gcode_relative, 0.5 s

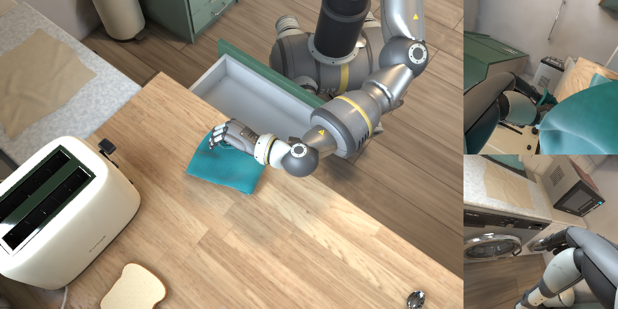R 550 23 1115, 0 0 -100, 100 0 0, 81, tips 13 -10 103, 18 89 104, 3 89 105, -11 90 102, -24 88 86. L 502 577 966, 70 -13 -70, -47 66 -59, 0, tips 24 -41 103, 18 -51 107, 4 -39 102, -11 -40 102, -23 -42 92. Camera 481 965 1696, -1 -43 -90, -99 9 -4

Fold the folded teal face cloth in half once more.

T1 G91 G1 X0.0 Y0.1 Z0.0
T2 G91 G1 X-5.2 Y-3.3 Z3.6 A-3.4 B0.1 C12.5 S0.0
